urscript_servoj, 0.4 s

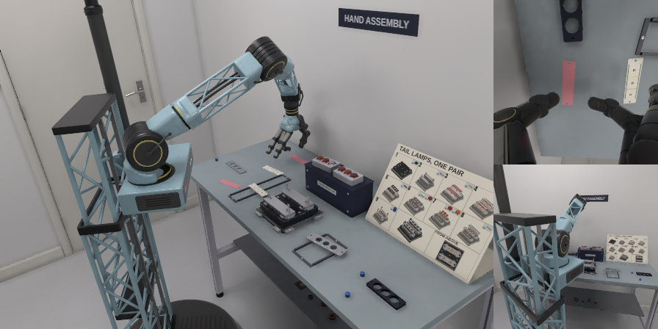R joints -18 63 44 84 -50 53 -131, 610 544 67, 1 1 -100, -88 -47 -1, 48, tips 0 -41 167, 30 124 157, 0 31 160, -30 125 157. Torso joints 603. Base. Camera 405 -1268 936, -1 89 -46, 99 -4 -10
servoj([-0.3156, 1.0982, 0.7678, 1.4641, -0.8774, 0.9331, -2.2905])
rq_move(175)
set_thumb([0.000, -0.041, 0.167])
set_index([0.030, 0.124, 0.157])
set_middle([0.000, 0.031, 0.160])
set_ring([-0.030, 0.125, 0.157])
set_torso([0.603])
set_base([0.000, 0.000, 0.0000])

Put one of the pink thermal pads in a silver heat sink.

rq_move(207)
set_thumb([0.000, -0.031, 0.162])
set_index([0.030, 0.121, 0.160])
set_middle([0.000, 0.017, 0.155])
set_ring([-0.030, 0.119, 0.162])
set_base([0.000, 0.000, -0.0002])
